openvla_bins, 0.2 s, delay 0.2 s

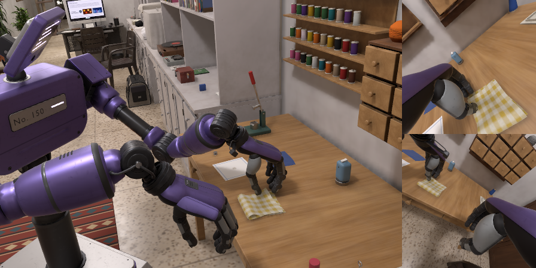R 12 304 1045, 9 91 42, 99 -12 4, 46, tips 27 46 218, 37 118 220, 7 118 219, -22 119 212, -48 122 191. L 262 218 1437, 9 90 42, -98 16 -14, 38, tips 26 -50 218, 37 -114 220, 7 -114 220, -22 -115 213, -48 -118 191. Camera 860, -9 -90 -42

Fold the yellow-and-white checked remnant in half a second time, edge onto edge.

128 128 128 128 128 128 70 128 128 128 128 128 128 128 128 128 128 128 128 128 128 128 127 129 128 129 129 125 34 128 126 128 128 130 128 128 130 128 128 130 128 128 130 128
